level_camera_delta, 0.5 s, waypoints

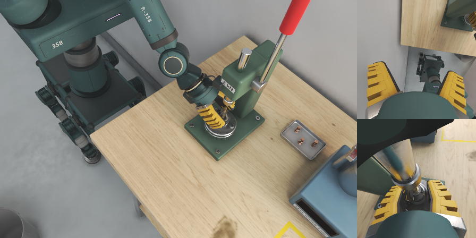R 159 639 401, 69 61 -38, -48 0 -88, 40. L 226 414 708, 0 100 0, -75 0 -66, 87. Camera 730, 5 86 51, 100 -6 0

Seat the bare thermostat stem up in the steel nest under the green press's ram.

R500509500500500500494 L500500500500500500501
